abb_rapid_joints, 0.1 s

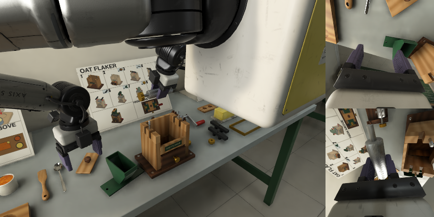R joints 69 14 -94 125 -136 102 17, 374 18 1079, 43 0 -91, -91 0 -43, 30. L joints 81 73 -124 134 -124 63 -97, 290 325 987, 0 0 -100, 20 -98 0, 75. Torso joints 581. Base. Camera -189 381 1349, 74 -50 -45, -56 -83 -1
T_ROB_R: MoveAbsJ [69.5,14.4,-94.4,124.6,-135.8,101.7,17.3], vmax, fine, tool0;
T_ROB_R: g_MoveTo 30.1;
T_ROB_L: MoveAbsJ [81.4,72.7,-123.8,134.4,-124.0,63.5,-97.5], vmax, fine, tool0;
T_ROB_L: g_MoveTo 75.4;
Set_torso [581.2];
Set_base [0.0,0.0,0.0];

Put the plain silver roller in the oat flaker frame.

T_ROB_R: MoveAbsJ [73.5,7.9,-102.4,127.0,-139.0,104.3,28.3], vmax, fine, tool0;
T_ROB_R: g_MoveTo 0.0;
T_ROB_L: MoveAbsJ [80.9,72.4,-123.9,133.9,-124.4,63.0,-97.3], vmax, fine, tool0;
Set_torso [584.6];
